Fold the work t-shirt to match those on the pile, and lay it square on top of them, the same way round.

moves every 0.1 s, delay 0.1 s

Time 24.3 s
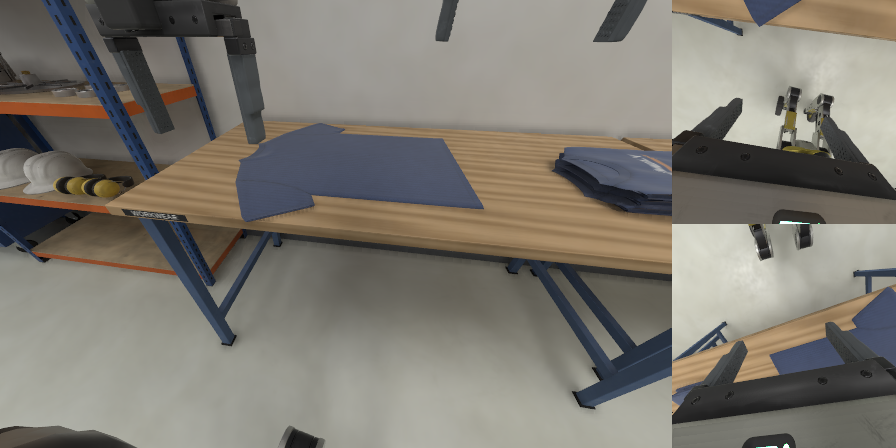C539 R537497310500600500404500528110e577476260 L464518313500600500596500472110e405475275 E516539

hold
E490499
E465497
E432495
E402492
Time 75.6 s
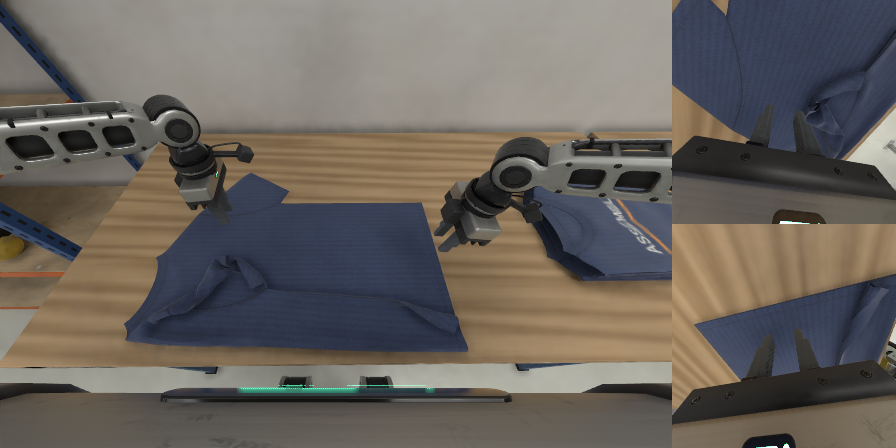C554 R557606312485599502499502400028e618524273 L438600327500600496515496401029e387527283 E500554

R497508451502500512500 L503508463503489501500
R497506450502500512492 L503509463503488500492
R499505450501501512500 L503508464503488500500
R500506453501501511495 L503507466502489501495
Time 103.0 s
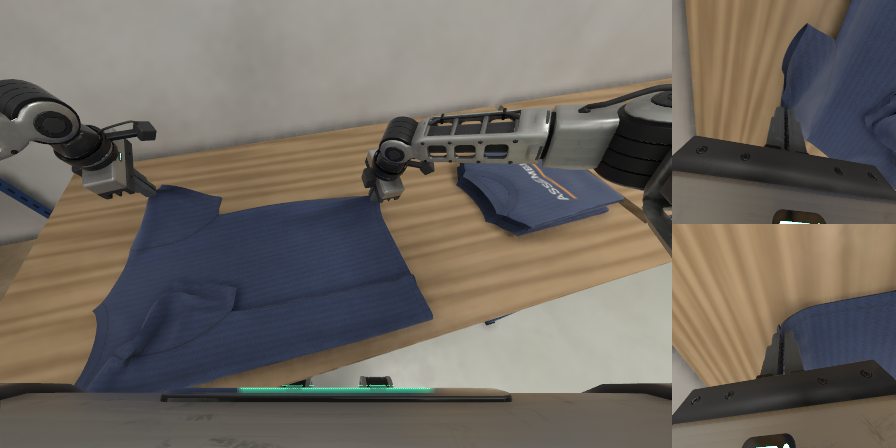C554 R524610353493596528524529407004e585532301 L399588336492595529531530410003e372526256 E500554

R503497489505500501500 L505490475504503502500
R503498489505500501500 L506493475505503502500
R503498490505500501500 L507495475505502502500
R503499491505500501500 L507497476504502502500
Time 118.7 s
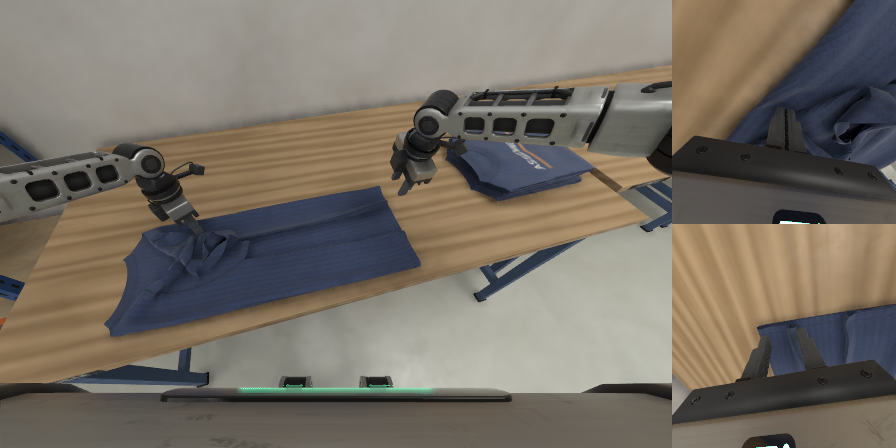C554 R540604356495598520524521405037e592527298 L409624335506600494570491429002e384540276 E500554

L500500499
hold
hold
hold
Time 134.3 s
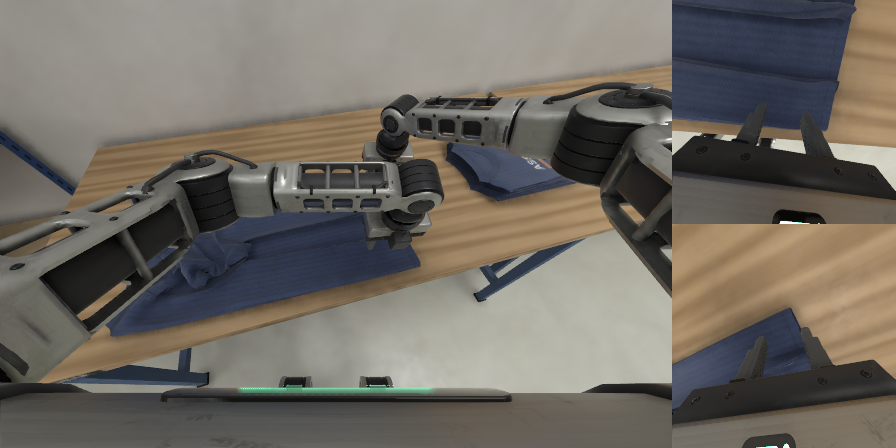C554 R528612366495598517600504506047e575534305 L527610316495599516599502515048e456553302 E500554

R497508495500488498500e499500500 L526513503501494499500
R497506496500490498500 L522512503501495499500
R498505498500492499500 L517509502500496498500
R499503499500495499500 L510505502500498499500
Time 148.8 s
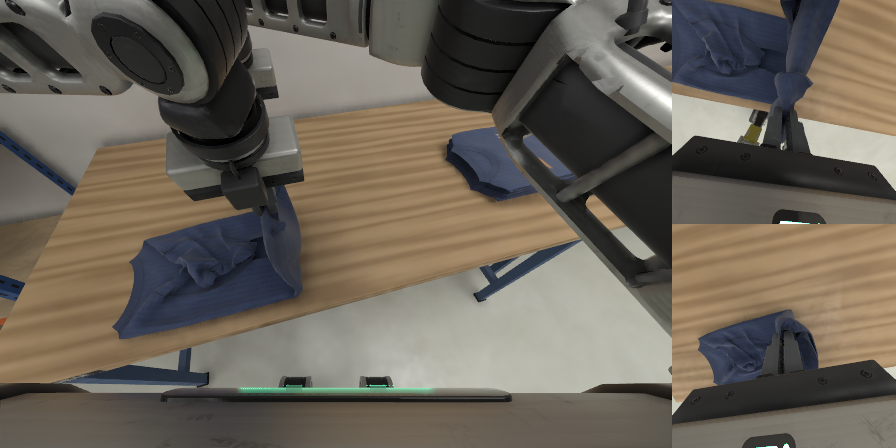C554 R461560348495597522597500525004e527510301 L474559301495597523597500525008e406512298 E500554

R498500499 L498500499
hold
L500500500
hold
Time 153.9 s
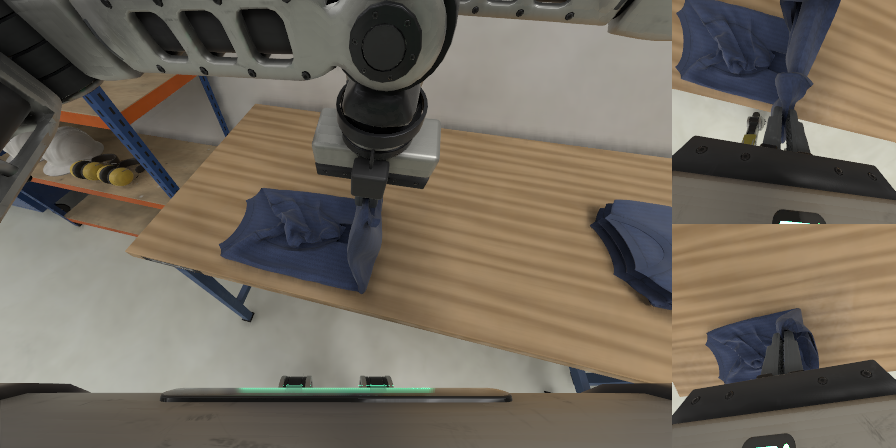C554 R520560352505597523598500479004e579505301 L511558304505597524598500479008e438511307 E500554

R519500497500505500500 L512500498500504500500 B500500521
R519500496500505500500 L512500498500504500500 B500500520
R519500495500504500500 L512500497500505500500 B500500520
R518500496500504500500 L511500497500504500500 B500500519
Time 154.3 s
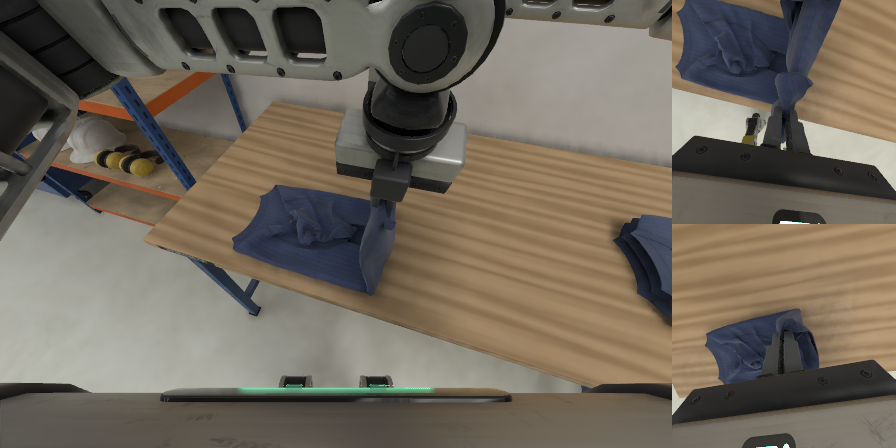C554 R529560351507597523596500472004e586505298 L516558303507597523596500472008e443511307 E500554

R517500496500504500500 L511500497500504500500 B500500518
R517500495500503500500 L510500498500504500500 B500500517
R516500495500503500500e512497492 L510500497500503500500 B500500516
R515500496500504500500 L510499497500503500500 B500500515
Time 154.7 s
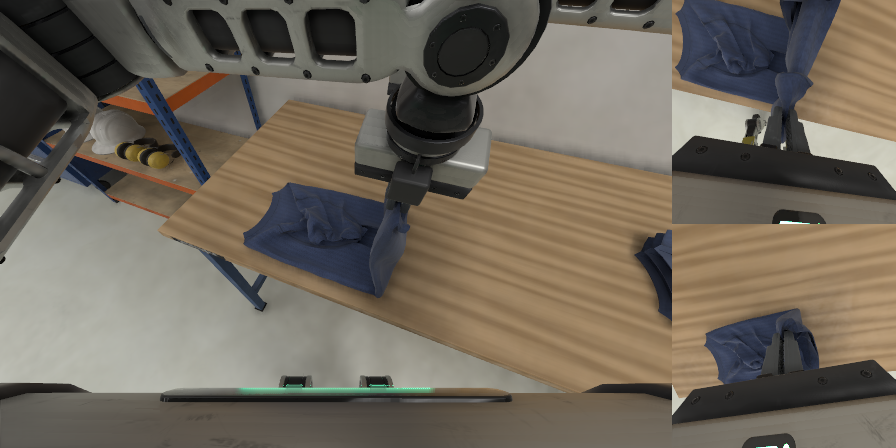C554 R537560348508597523594500467004e592505295 L521558301508597523594500466008e447511307 E500554

R514500496500503500500 L509500497500503500500 B500500514
R513500496500503500500 L508500498500503500500 B500500513
R512499495500503500500 L507500498500503500500 B500500512
R511499496500503500500 L507500497500503500500 B500500511
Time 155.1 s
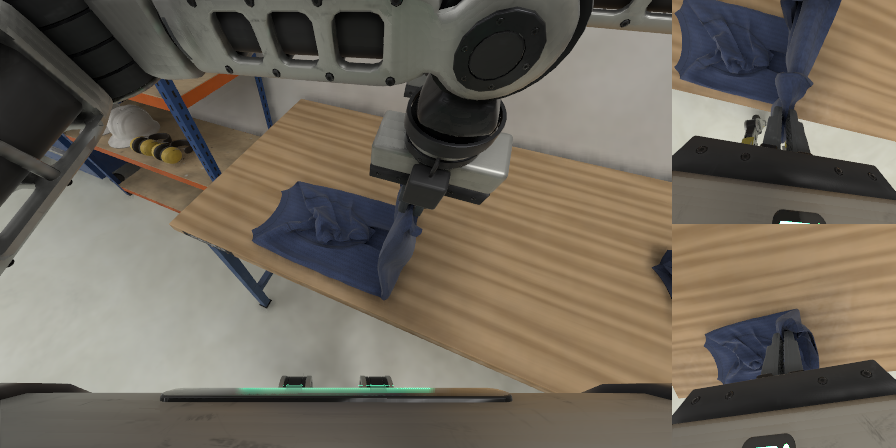C554 R543560346509597522592500462004e597505292 L525558300509597522593500462008e451511307 E500554

R510500496 L507500497500502500500 B500500510
R509500496500502500500 L506500498500502500500 B500500509
R509500497500502500500 L505500498500502500500 B500500507
R508500497499502500500 L504500498500502500500 B500500506
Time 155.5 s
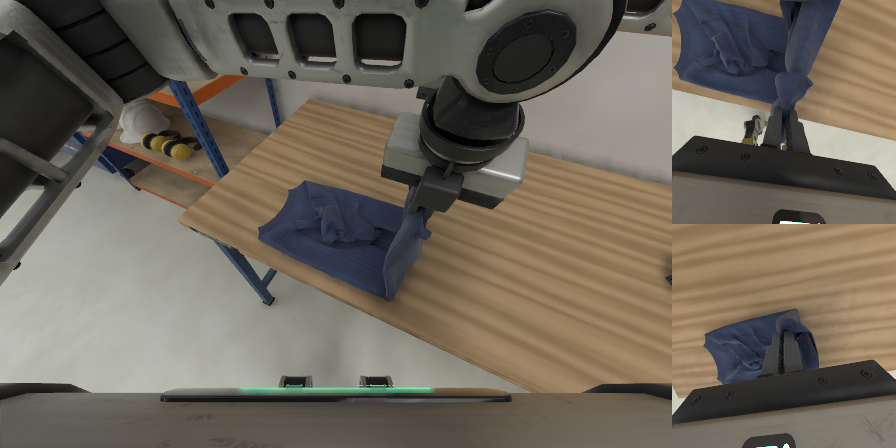C554 R548560345510597522591500458004e600505289 L528558299510597522591500459008e454511307 E500554

R507500497 L504500499 B500500505
R505500498500501500500 L503499499500501500500 B500500504
R504500499 L503499499
R503500499500501500500 L502500499500501500500
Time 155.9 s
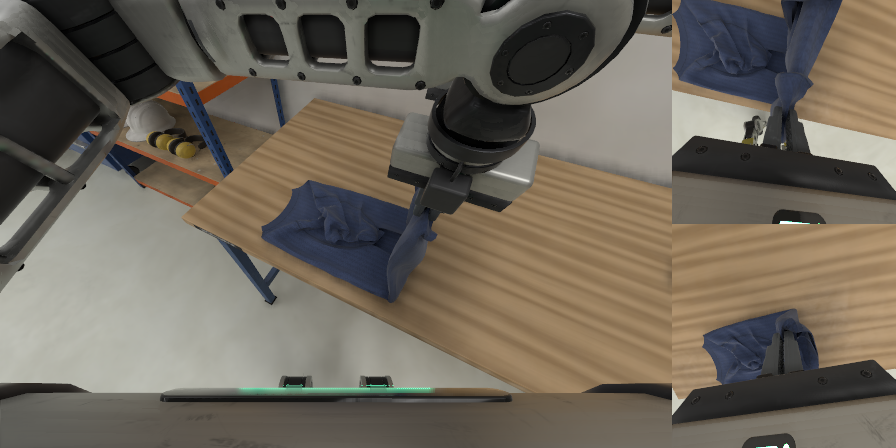C554 R551560343510597521590500457004e602506288 L530558298510597521590500457008e455511307 E500554

R503500499 L502500499
hold
hold
hold
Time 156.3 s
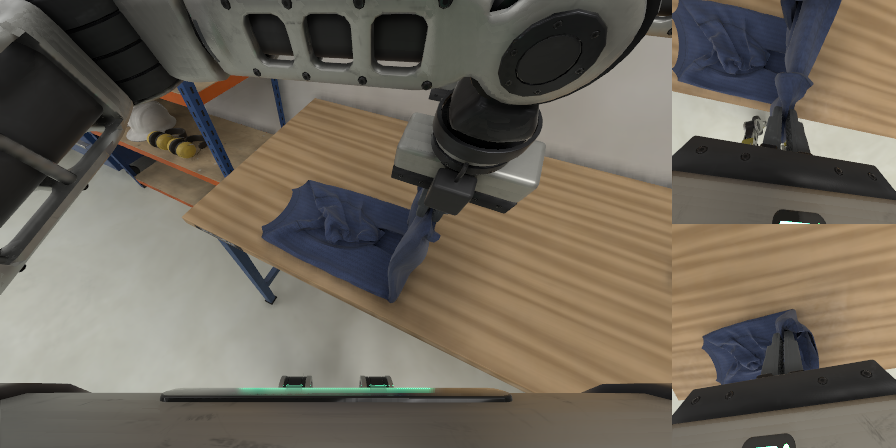C554 R552560343511597521590500456004e603506287 L531558298510597521590500456008e456511306 E500554

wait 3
R497499502500501499500 L496500503500501499500
R493498505501502497500 L490500507500502497500
R485501509500501496500 L484503510500501496500
R479505512499501496500 L479506512499500496500
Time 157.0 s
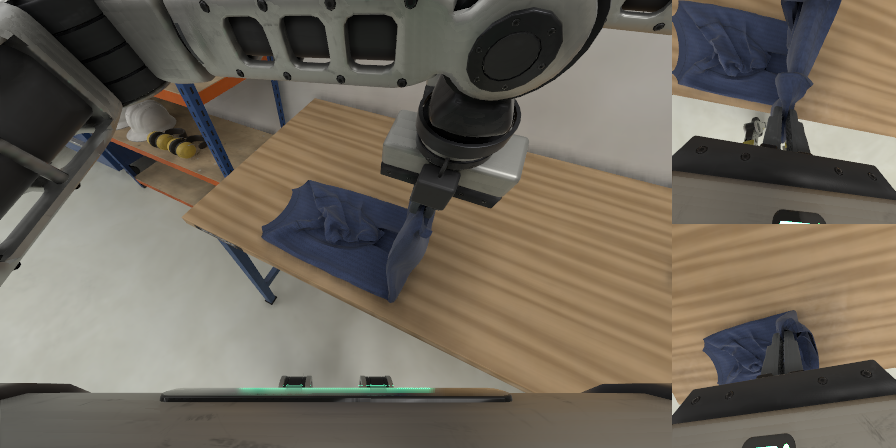C554 R550560345514597522589498454004e601505289 L528558300514597521589498454008e452512307 E500554

R475510514499500495500 L474510514499500496500
R472512515500500495500 L471512515499500495500
R471514516500500495500 L470514515499500495500
R471515516500500495500 L471516514499500495500
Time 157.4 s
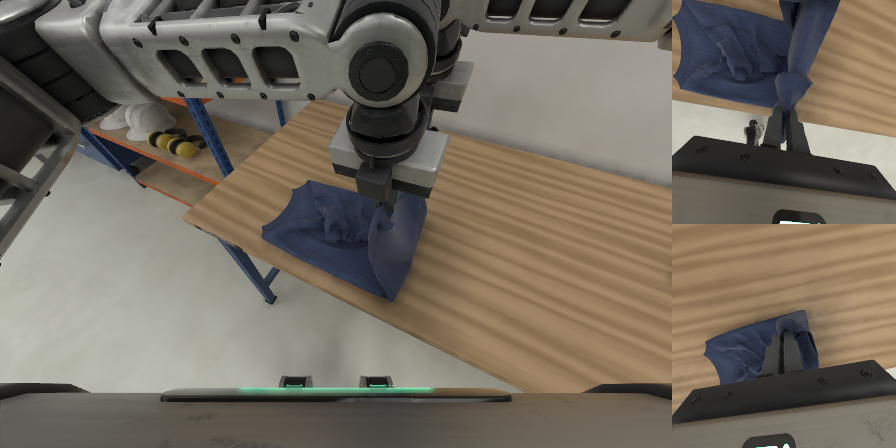C554 R538564351521596520588490454004e588506298 L516563306521596520589490454008e437517308 E500554

R472517514500499495500 L472517513499500495500
R473517513500499495500e462506512 L474517513499500495500
R475517512500500496500 L477516512499500496500
R478516510500500496500 L479515510500499496500
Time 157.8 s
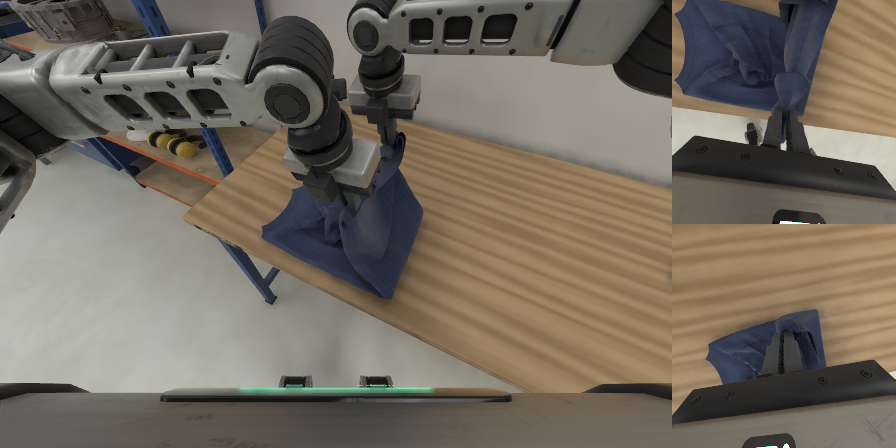C554 R526571357528594519588483455004e571509305 L504570312528594518587483455008e419525305 E500554

R483514508500500497500 L483513508500499497500
R488510506500500498500 L487510506499500498500
R494505503 L493505504
hold
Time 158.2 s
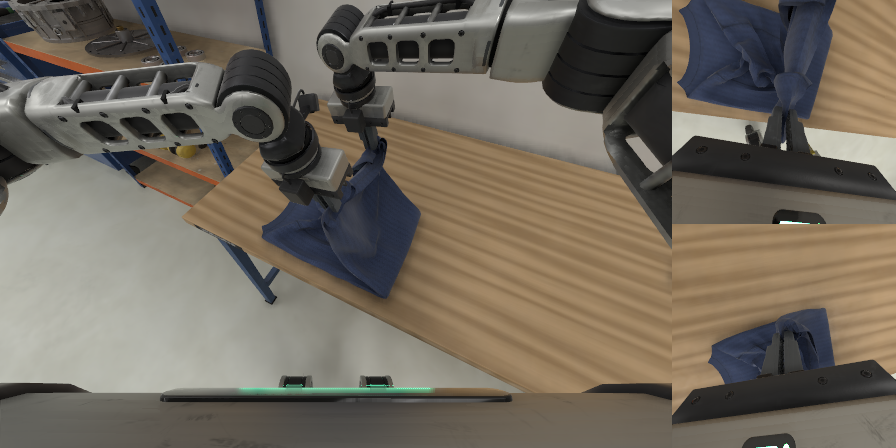C554 R519577361532593518587479455004e559513307 L497576316532593518587479455008e409530300 E500554

R500500500
hold
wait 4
R501500500
R502500499 L501500500 B500500501
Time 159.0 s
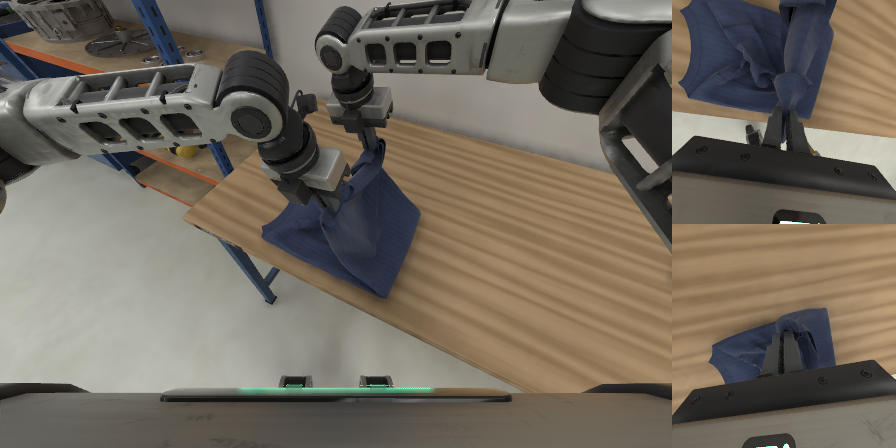C554 R519577361532593519587479455004e558514307 L497576316531593518587479455008e408530300 E500554

R502500499 L502500499 B501500503
R502500498 L502500498500501500500 B502500506
R503500498499501500500 L502500498 B502500508
R505500497 L503500498500501499500e502496501 B502500510
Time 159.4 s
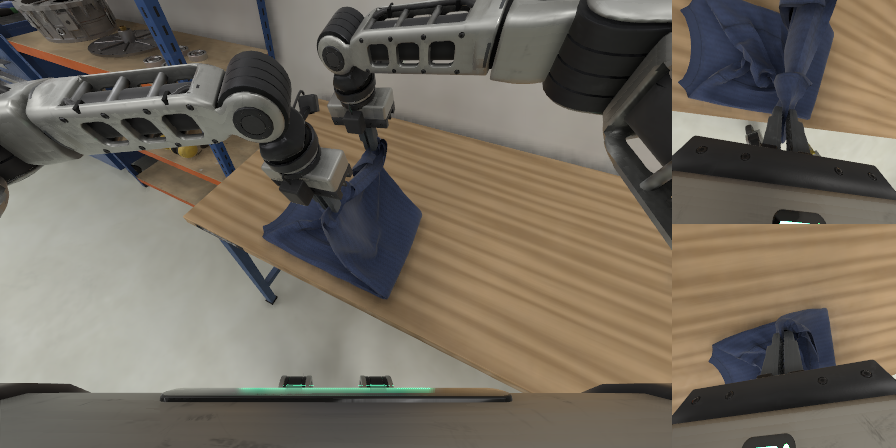C554 R520577360532593519587480455004e559514307 L498576316532593517587479455008e409530300 E500554

R507500496500501500500 L505500497e504496502 B503500512
R509500495500502500500 L506500496500502500500e504501502 B503500514
R511500495500503500500 L507500496500503500500e507500503 B504500516
R513500493500503500500 L509500496500503500500e508498504 B504500518
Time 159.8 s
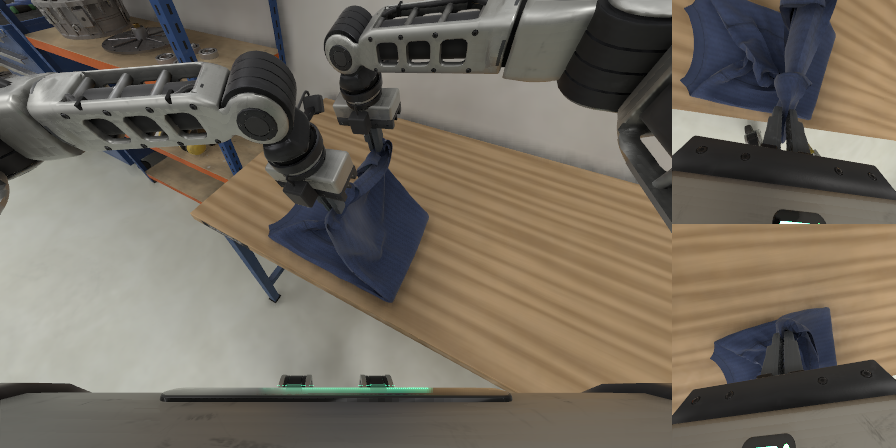C554 R523577358532593517586479453004e563513307 L500576314532593517586479453008e410530301 E500554

R515500493500503499500 L509500496500503500500e510500504 B504500519
R516499492500503499500 L510499495500503500500 B505500520
R516500491500504500500 L511500494500503500500 B505500521
R518500491500504500500 L513500494500504500500 B505500522
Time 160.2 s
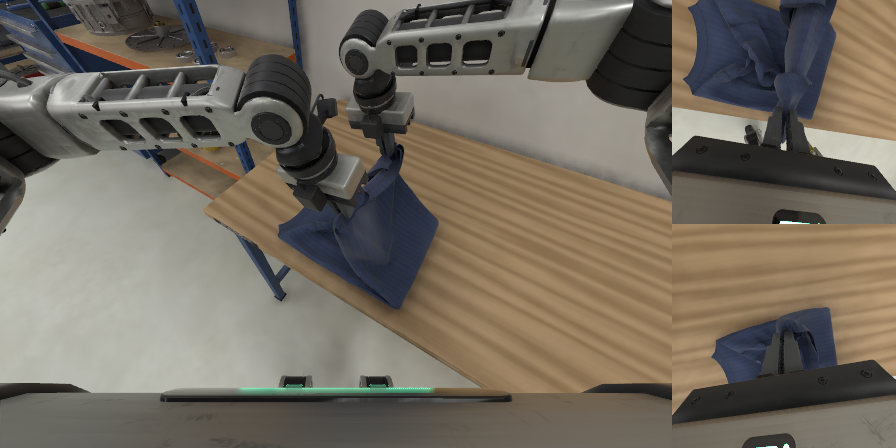C554 R529577355533593516583479449004e569512306 L504576312533593515583479449008e414529303 E500554

R519500490500504500500 L513500493500504500500 B505500522
R519500489500504500500 L513500493500504499500 B506500523
R519500489499504500500e517496494 L513500493500504499500 B506500523
R520500489499505500500e517495493 L513500493500505500500 B505501523
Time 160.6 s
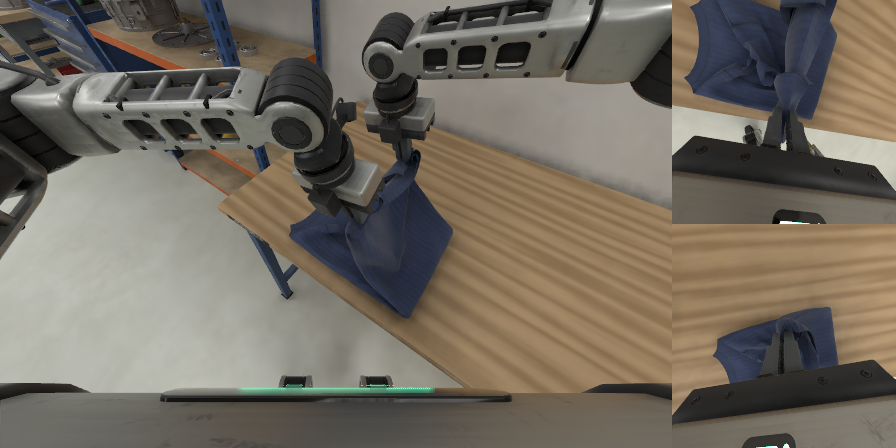C554 R537577351534593515580480444004e577511304 L510576309534593514580479444008e419530304 E500554

R520500488500505500500 L513500492500505500500 B505501523
R519500487500504500500 L513500492500504500500 B505500523
R520500488500504499500 L514500493500504500500 B505500522
R520500488500505499500 L514500493500504500500 B505500521
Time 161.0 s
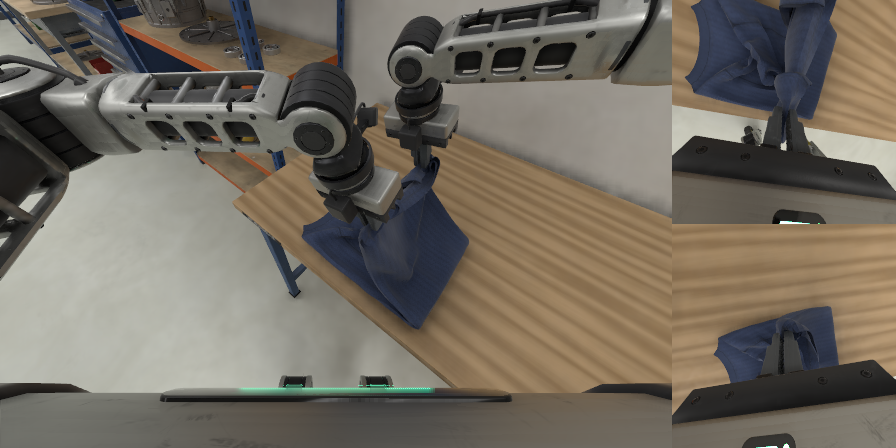C554 R546577345534593512576480438004e586510300 L516576306535593511576479439008e425530306 E500554

R518499488500505500500 L513500492500504500500 B505500519
R517500488499504500500 L512500492500504500500 B504500518
R516500488499503500500 L511500493500504500500 B504500517
R514500489500503500500 L509500493500504500500 B504500515
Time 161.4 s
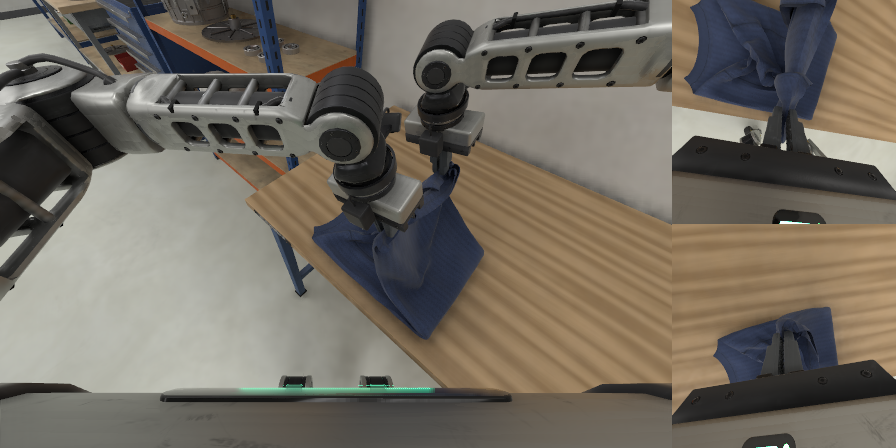C554 R554577340536593509572479433004e593510296 L521576303535593509572479434008e431530307 E500554

R513500491500504500500 L508500494500503499500 B503500513
R512500492 L508500495500503499500 B502500512
R510500492500502500500 L507499495500503500500 B502500510
R509500493500503500500 L506499496 B502500507
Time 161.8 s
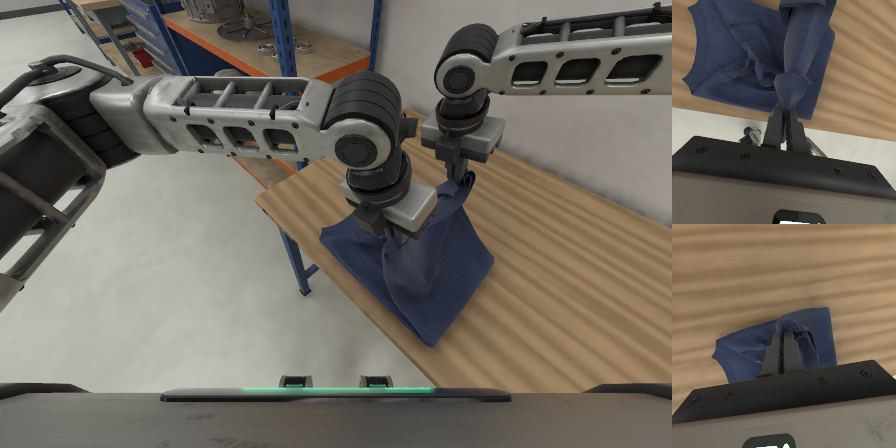C554 R560577336536593508568479430004e599510292 L525576300536593507568479430008e434530308 E500554

R508500495e505496495 L506500498500502500500 B501500505
R506500496500501500500 L505500498
R504499497500501500500 L503500498500501500500
R504500498 L502500499500501500500
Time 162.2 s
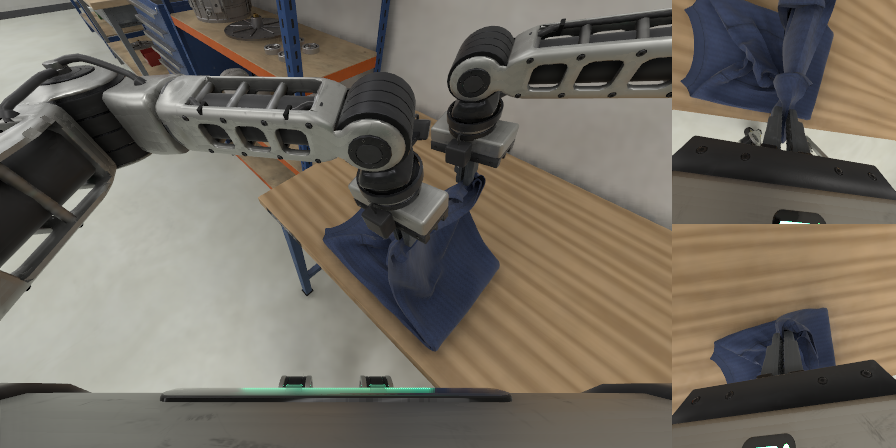C554 R563577333536593507566479428004e602509290 L528576298536593506566479428008e437530308 E500554

R503500499500501500500
R501500499
L500500500
hold
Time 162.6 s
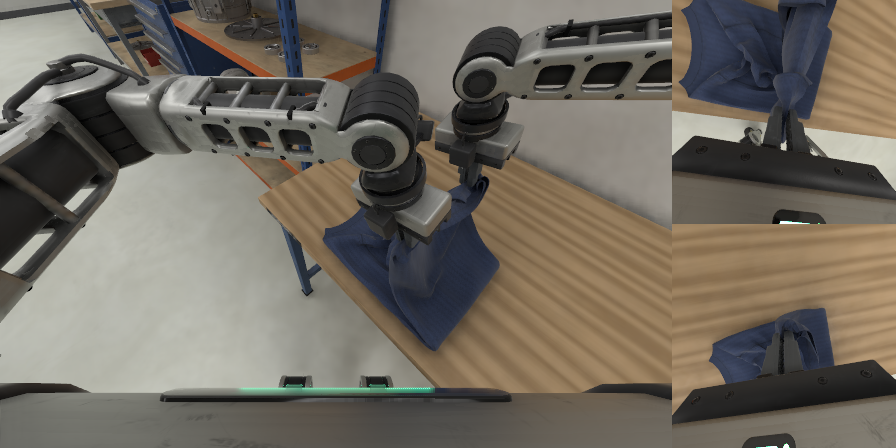C554 R565577332536593506565480427004e603509289 L528576298536593506566479427008e438530308 E500554

hold
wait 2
R496502506499500499500 L497505504499500499500
R492505511498501498500 L494511508498501498500
R490509512498501498500 L492513511497501497500
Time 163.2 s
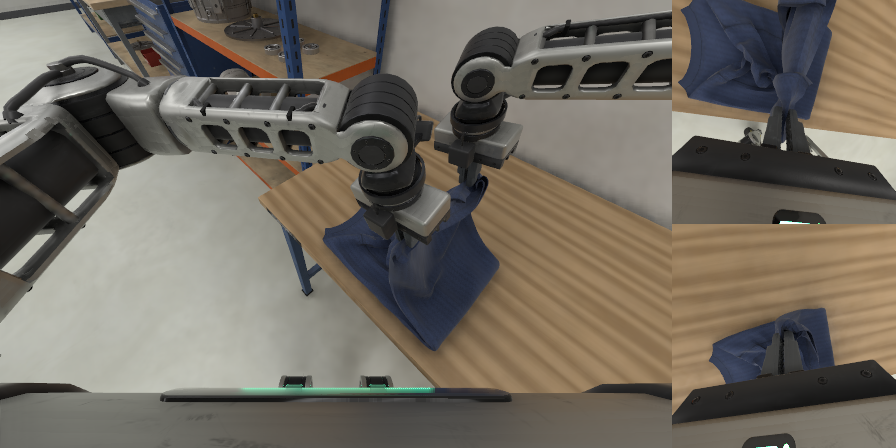C554 R564577333536593506565479427004e601509290 L528576299537593505565478428008e437531308 E500554

R490512511498500498500 L491513511496500496500
R489514512497500497500 L489514512495500496500
R487516514497500497500 L487516514495500496500
R486519515497499497500 L486519516495500495500
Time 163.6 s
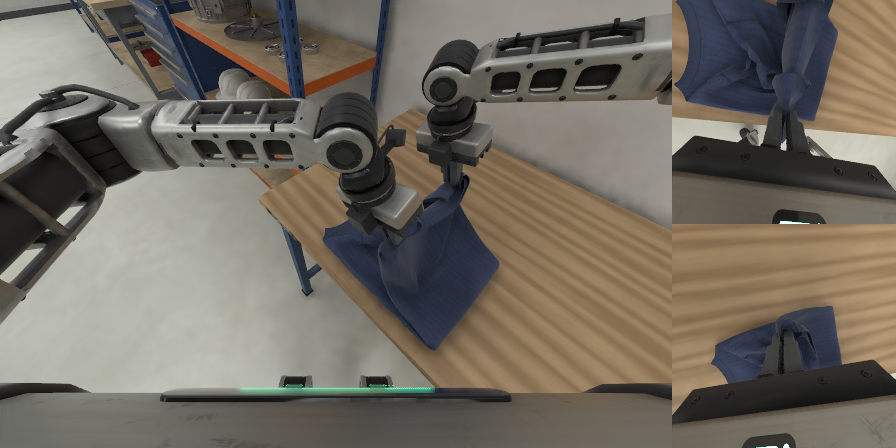C554 R559582339540592501564473428004e593512297 L524583304541591499564471429008e429537306 E500554

R486520515498499498500 L485521515495500495500
R486522515498500498500 L484521515495500495500
R487525515497500497500 L485522514495500495500
R487525515497500497500 L486523514495500495500
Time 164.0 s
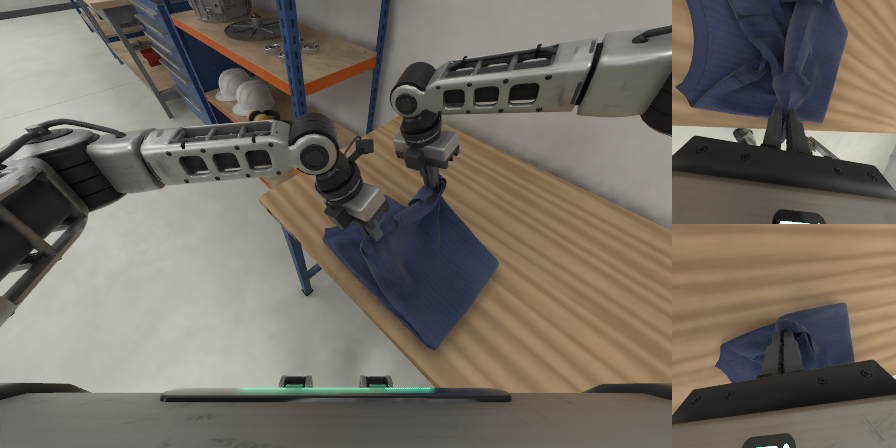C554 R553591345543590497563468429004e582518303 L517591311548587492561460431008e420544302 E500554

R488524515498500497500 L488523514495500495500
R489524513498500498500 L489524513495499496500
R489525511498499498500 L490526512496500497500
R490524510498499498500e471518502 L490526511497500497500
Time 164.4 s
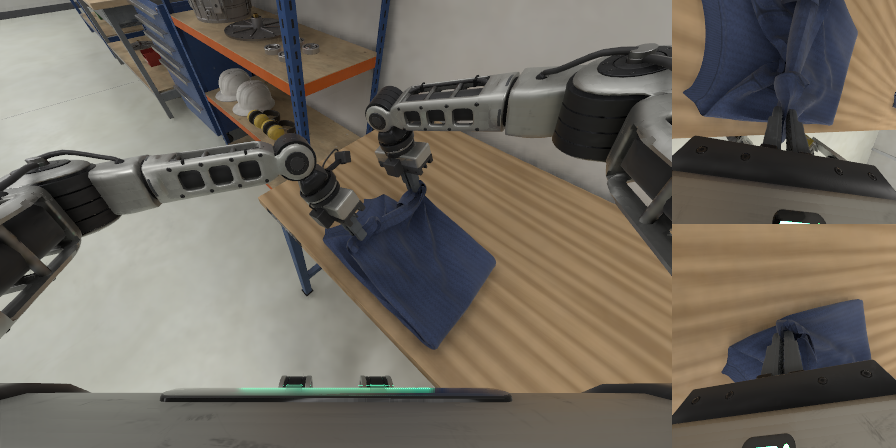C554 R548603352547588493561462431004e568528307 L512602317554583486558451435008e415551298 E500554

R491524508499500498500e471518501 L492525509497500497500
R493522507499500499500 L494522506498500498500
R495520505 L497519505498500499500
R497516504500500499500 L498516504499499499500
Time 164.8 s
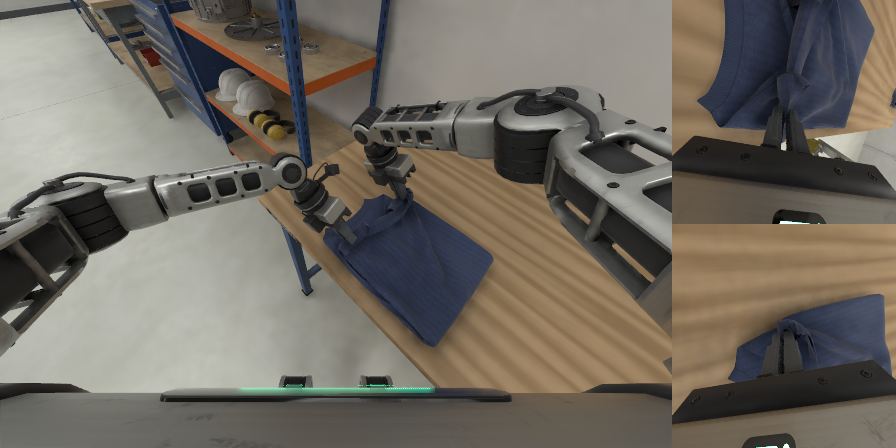C554 R544613355549586491560458432004e556536307 L508613321557580482556446437008e415557295 E500554

R498512503 L499512503e502503499
R499506501 L499506502500500500500
R500502500
hold
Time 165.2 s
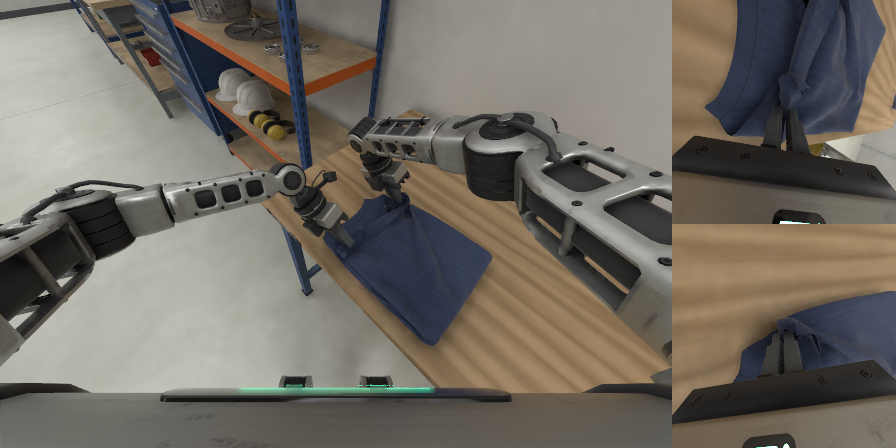C554 R543619357550586490560458432004e551541306 L508618322558579481555445438008e417559294 E500554

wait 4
L500501500
R500500501500500500514 L500500500500500500506
R500499501500500500507
R500498501500500500503 L500498500500500500507
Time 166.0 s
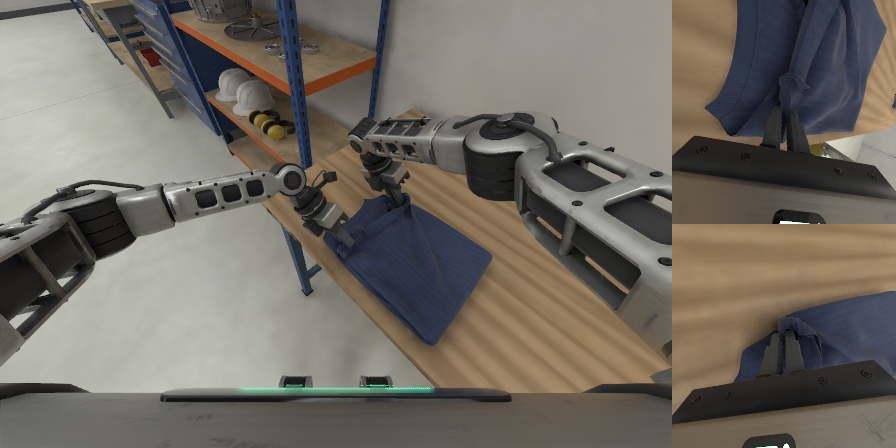C554 R543619357550586491560458432018e550541306 L508618322558579481555445438014e417559294 E500554

R500497500 L499498501
R500497500500500500511 L499497501500500500510
R499497501 L499497501
R499497501500500500510 L500497501500500500511
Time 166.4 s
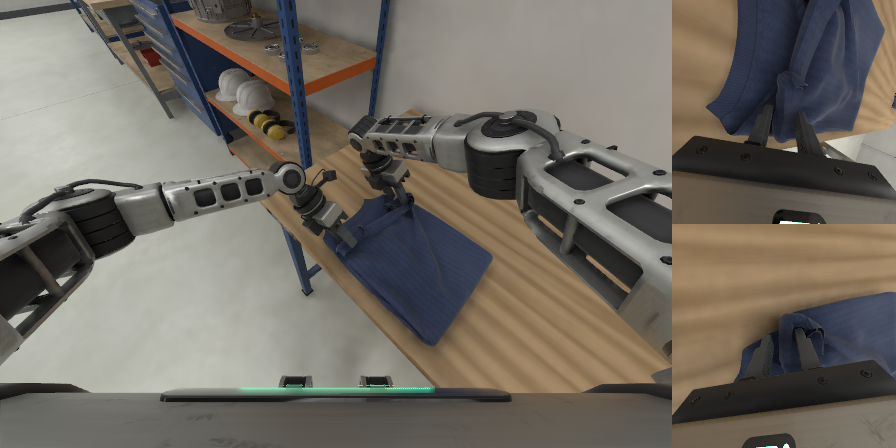C554 R543617357550586491560458432032e551541306 L507617322558579481556445438031e416559294 E500554

R499497501 L500498501
R499497502500500501500 L499498501
R497494503503500503500 L496495505502500503500
R495491505506500505500 L492492508505501506500
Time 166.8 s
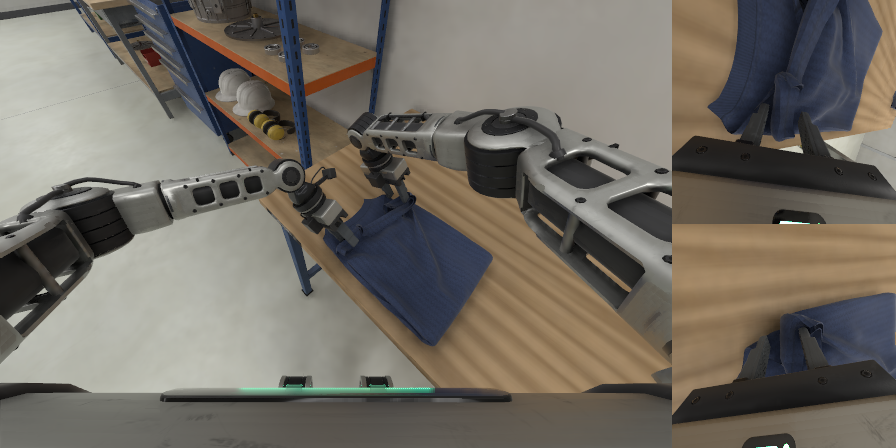C554 R543616358550586491560458432042e550540306 L507616323558579481556445438042e416558294 E500554

R495489506507500506500 L492492509506501507500
R495490506506500506500 L492492508506501507500
R495490507506500507500 L493491508506501507500
R496490505506500506500 L494491507505500507500
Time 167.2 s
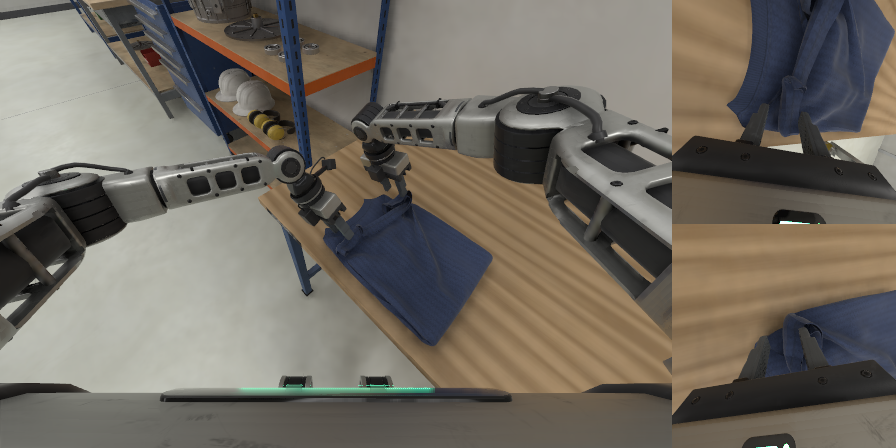C554 R541612360542591499563470429042e558535307 L504613326550586487560456433042e415553297 E500554

R500491499505500505500 L499493501505500507500
R504494492504500506500 L505494494505501508500
R508493488503500507500e531486496 L510493490506501509500
R509493487503500508500 L512491489507501510500
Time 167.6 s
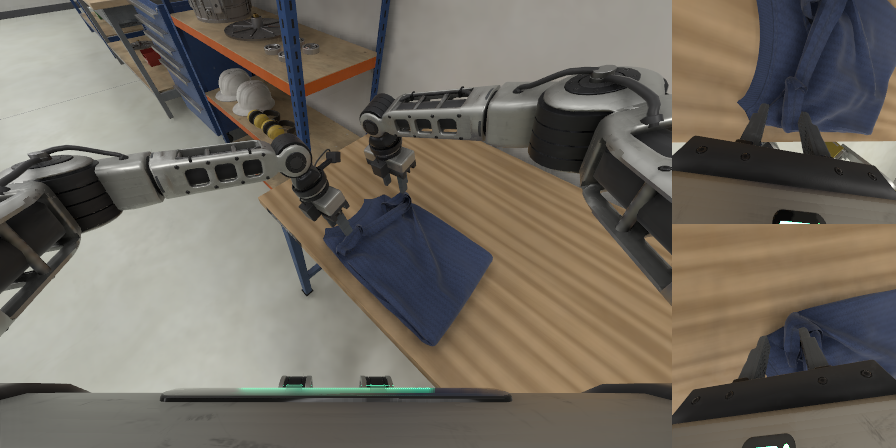C554 R540608360534594507565482427042e568530307 L503609327540592494563468430042e417549299 E500554

R509492486504500508500 L513489488508501511500
R509492485504501508500 L513489488508500512500e524483512
R509492486504501508500 L513490488508500512500
R508493487504500508500 L512491489507501511500
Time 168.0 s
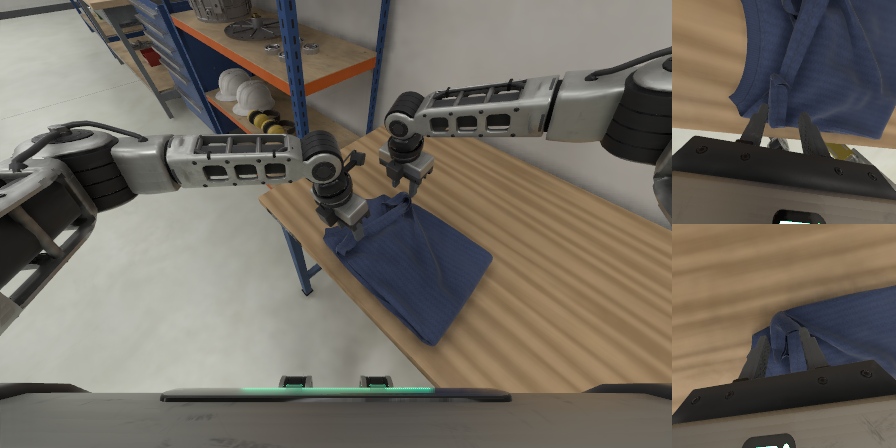C554 R544605353522597512567494426042e583525303 L509605322524597505567487426042e426543304 E500554

R506494488503500507500 L510493491506501509500
R504495490502500505500 L507494493505500507500
R503498495 L504496496
R501500499
